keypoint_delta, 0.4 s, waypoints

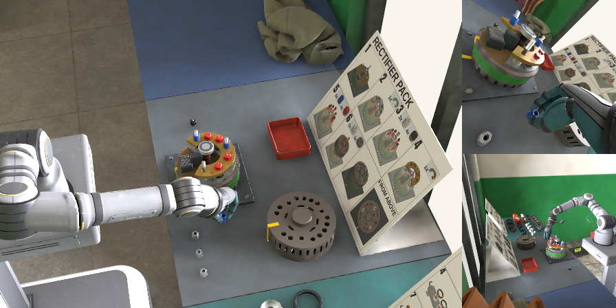R -43 1225 860, 0 100 0, 69 0 73, 6, tips 12 30 104, 20 49 105, 5 48 105. Base. Camera 1279, -2 76 65, 100 2 0

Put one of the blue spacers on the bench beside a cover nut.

R500534500505500504496500495t502511496i498494498m499496497 B500500500
